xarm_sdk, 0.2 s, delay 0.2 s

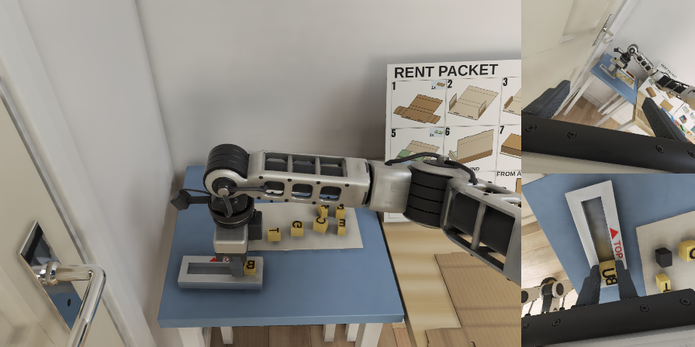R 395 -508 40, 0 0 -100, -1 -100 0, 23. L 413 57 307, 16 -94 -29, -89 -27 37, 110. Camera 317 -48 648, 5 -75 -66, -100 -4 -4
right.set_servo_cartesian([395.1, -507.7, 40.4, 180.0, 0.2, -0.7])
right.set_gripper_position(180)
left.set_servo_cartesian([413.1, 57.0, 307.4, 128.3, -61.9, -25.2])
left.set_gripper_position(850)

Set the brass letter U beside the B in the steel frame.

right.set_servo_cartesian([393.1, -507.2, 35.8, 180.0, 0.2, -0.8])
right.set_gripper_position(134)
left.set_servo_cartesian([413.1, 57.1, 307.1, 128.2, -62.0, -25.1])
